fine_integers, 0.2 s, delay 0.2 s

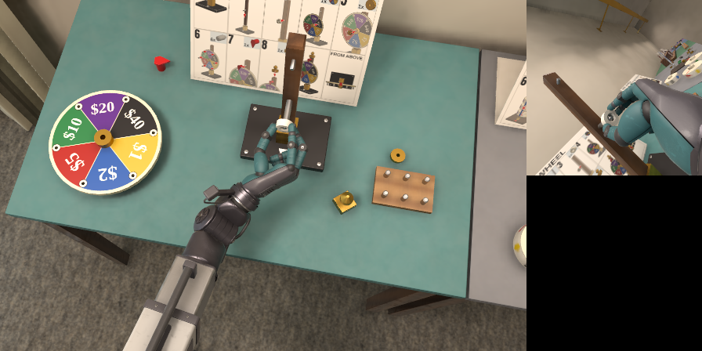R 772 -131 230, 99 8 13, 5 -96 26, 24, tips 15 27 122, 24 66 123, 6 66 123, -8 29 64, -17 31 56. Base. Camera 380 -190 1131, 31 8 -95, 24 -97 0
77223,-13054,22977,19535,3479,22575,2392,1501,2725,12202,2392,6617,12321,583,6617,12257,-816,2860,6417,-1718,3126,5632,0,0,0

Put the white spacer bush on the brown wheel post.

78180,-12955,23012,19540,3474,22577,933,1637,4528,11656,2152,5524,12019,584,5854,11971,-835,2866,6258,-1667,3136,5725,0,0,0
